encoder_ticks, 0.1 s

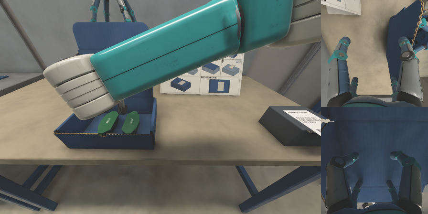R joints 81 -1 -94 81 2 -96 66, 510 101 978, 98 1 -21, 14 71 69, 90, tips 0 -52 122, 52 0 123, 0 52 123, -52 0 123. L joints 95 27 -68 43 -89 99 -99, 602 142 1091, 0 -1 -100, -72 -70 0, 126, tips 0 73 123, 73 0 123, 0 -73 123, -73 0 123. Torso joints 479. Base. Head 0 36. Camera 164 0 1088, 81 0 -59, 0 -100 0
2966,2034,974,2974,2072,958,2804,90,0,-52,122,52,0,123,0,52,123,-52,0,123,3134,2351,1276,2542,1034,3172,918,126,0,73,123,73,0,123,0,-73,123,-73,0,123,479,0,0,2048,2048,2458

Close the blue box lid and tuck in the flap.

2966,2034,974,2974,2073,959,2804,91,0,-52,122,52,0,123,0,52,123,-52,0,123,3124,2380,1281,2611,1040,3176,958,126,0,72,123,73,0,123,0,-73,123,-73,0,123,479,0,0,2048,2048,2458
